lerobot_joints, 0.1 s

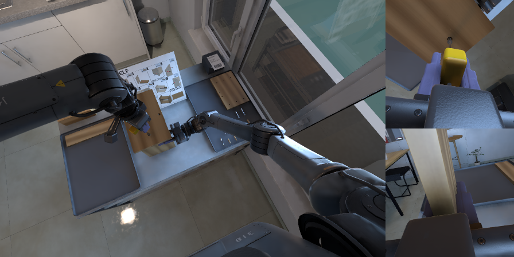R joints 36 15 -70 43 -36 57 10, 460 43 196, 1 100 1, 100 -1 -1, 20. L joints 110 16 -116 102 -66 16 118, 462 62 419, -1 -1 -100, -83 -55 1, 26. Torso joints 657. Base. Camera 209 -21 962, 30 -13 -94, -40 -92 0
{"right_j1.pos": 36.0, "right_j2.pos": 14.9, "right_j3.pos": -70.0, "right_j4.pos": 43.3, "right_j5.pos": -36.1, "right_j6.pos": 57.4, "right_j7.pos": 10.2, "right_grip.pos": 21, "left_j1.pos": 110.5, "left_j2.pos": 16.2, "left_j3.pos": -116.1, "left_j4.pos": 101.8, "left_j5.pos": -66.1, "left_j6.pos": 15.6, "left_j7.pos": 117.8, "left_grip.pos": 27, "t1.pos": 657.3, "forward.pos": 0.0, "left.pos": 0.0, "turn_left.pos": 0.0}

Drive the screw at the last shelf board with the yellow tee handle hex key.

{"right_j1.pos": 36.6, "right_j2.pos": 14.4, "right_j3.pos": -70.9, "right_j4.pos": 42.3, "right_j5.pos": -36.1, "right_j6.pos": 57.7, "right_j7.pos": 10.3, "right_grip.pos": 0, "left_j1.pos": 111.2, "left_j2.pos": 15.2, "left_j3.pos": -118.8, "left_j4.pos": 102.4, "left_j5.pos": -63.4, "left_j6.pos": 15.0, "left_j7.pos": 102.9, "left_grip.pos": 0, "t1.pos": 660.3, "forward.pos": 0.2, "left.pos": 0.0, "turn_left.pos": 0.0}
